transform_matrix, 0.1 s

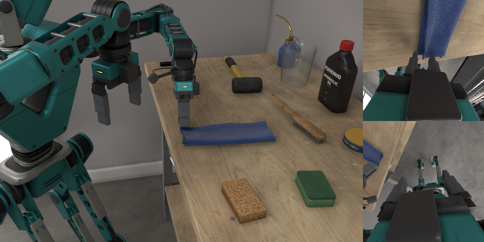R 346 26 1079, 0 0 -100, 0 -100 0, 94. L 360 273 921, 21 -26 -94, 59 -73 33, 30. Camera 843 -490 1486, -46 71 -53, 84 54 1
right matrix: 1.000 -0.001 0.001 0.346 -0.001 -1.000 0.000 0.026 0.001 0.000 -1.000 1.079; gripper: 0.094
left matrix: 0.776 0.595 0.211 0.360 0.631 -0.733 -0.256 0.273 0.002 0.331 -0.944 0.921; gripper: 0.030

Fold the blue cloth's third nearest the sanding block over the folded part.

left matrix: 0.776 0.610 0.160 0.342 0.631 -0.751 -0.195 0.288 0.001 0.252 -0.968 0.951
